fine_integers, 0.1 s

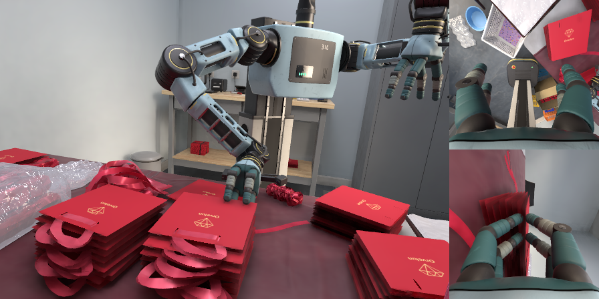R 443 -476 818, 74 -66 -15, 11 -10 99, 2, tips 19 -9 130, 19 9 130, -19 9 129, -19 -9 130. L 475 -14 1038, 0 0 -100, 0 -100 0, 112, tips 19 66 131, 19 -66 131, -19 -66 131, -19 66 131. Camera 893 -769 1057, -84 48 -25, 48 87 6
44297,-47559,81789,16089,7208,6191,201,1859,-893,12975,1857,929,12995,-1857,915,12949,-1857,-926,12959,47467,-1448,103833,-31395,-4,29,11170,1857,6611,13104,1857,-6612,13102,-1857,-6611,13102,-1857,6615,13101

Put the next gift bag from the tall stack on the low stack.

44381,-47621,81071,16172,7267,6159,0,1859,16,12585,1857,-568,12297,-1857,-484,12349,-1857,316,12412,47475,-1444,103830,-31405,1,26,11170,1857,6611,13104,1857,-6612,13102,-1857,-6611,13102,-1857,6615,13101
